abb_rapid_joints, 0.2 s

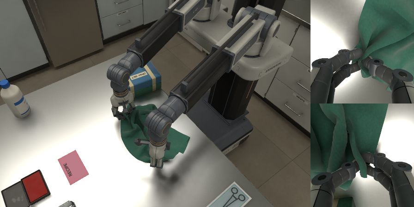R joints -22 88 265 0 -88 37, 687 88 899, 1 0 -100, 96 -26 1, 0, tips 0 -7 143, 12 7 144, -12 7 144. L joints 16 89 247 0 -89 28, 692 353 907, 0 0 -100, -72 -69 0, 0, tips 0 7 143, 12 -8 144, -12 -7 144. Torso joints 655. Camera 963 734 1810, -36 -53 -77, -82 57 0
T_ROB_R: MoveAbsJ [-22.1,88.3,265.0,-0.2,-87.9,37.4], vmax, fine, tool0;
T_ROB_R: g_MoveTo 0.0;
T_ROB_R: Set_thumb [0.0,-6.6,142.7];
T_ROB_R: Set_index [11.5,6.6,144.2];
T_ROB_R: Set_middle [-11.5,7.0,144.3];
T_ROB_L: MoveAbsJ [15.9,89.0,247.4,0.0,-89.1,28.0], vmax, fine, tool0;
T_ROB_L: g_MoveTo 0.0;
T_ROB_L: Set_thumb [0.0,7.0,142.7];
T_ROB_L: Set_index [11.5,-7.7,144.4];
T_ROB_L: Set_middle [-11.5,-7.1,144.1];
Set_torso [654.9];

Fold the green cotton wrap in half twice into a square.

T_ROB_R: MoveAbsJ [-22.1,89.0,264.5,-0.2,-88.6,37.4], vmax, fine, tool0;
T_ROB_R: Set_thumb [0.0,-0.9,140.0];
T_ROB_R: Set_index [11.5,2.3,142.6];
T_ROB_R: Set_middle [-11.5,2.6,142.7];
T_ROB_L: Set_thumb [0.0,0.6,139.8];
T_ROB_L: Set_index [11.5,-2.4,142.4];
T_ROB_L: Set_middle [-11.5,-2.4,142.1];
